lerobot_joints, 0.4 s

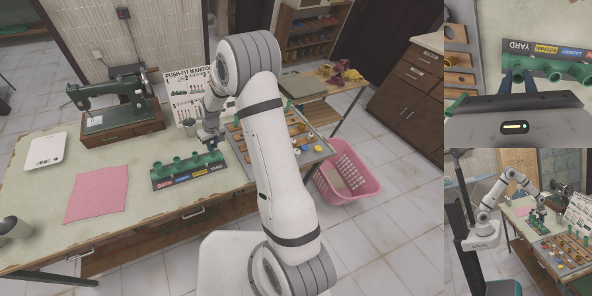R joints -22 41 105 0 34 -11, 548 202 119, 0 0 -100, -55 83 0, 24. Torso joints 580. Camera -1 151 805, 62 1 -78, 1 -100 0
{"j1.pos": -22.5, "j2.pos": 40.9, "j3.pos": 105.2, "j4.pos": 0.1, "j5.pos": 34.2, "j6.pos": -11.1, "grip.pos": 22, "t1.pos": 580.0}

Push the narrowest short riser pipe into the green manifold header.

{"j1.pos": -22.5, "j2.pos": 42.0, "j3.pos": 105.1, "j4.pos": 0.1, "j5.pos": 33.1, "j6.pos": -11.1, "grip.pos": 13, "t1.pos": 580.0}
